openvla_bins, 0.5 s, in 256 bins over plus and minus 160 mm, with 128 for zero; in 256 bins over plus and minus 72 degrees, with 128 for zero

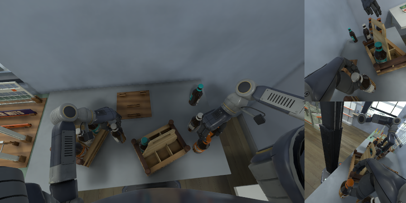R 251 147 638, 8 73 68, -96 23 -14, 48, tips 15 15 124, 24 78 125, 6 78 125, -10 41 66, -21 39 59. L -178 117 694, 9 60 80, -79 53 -31, 19, tips 14 -29 124, 25 -62 125, 6 -64 125, -10 -40 60, -21 -39 55. Base. Head -6 60. Camera 855, 0 -50 -87

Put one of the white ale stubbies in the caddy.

128 128 128 128 128 128 129 128 128 128 128 128 128 128 128 128 128 128 128 128 128 128 144 104 103 128 129 129 9 129 123 126 127 131 127 128 130 127 127 127 126 127 126 126 128 128 128 128 128
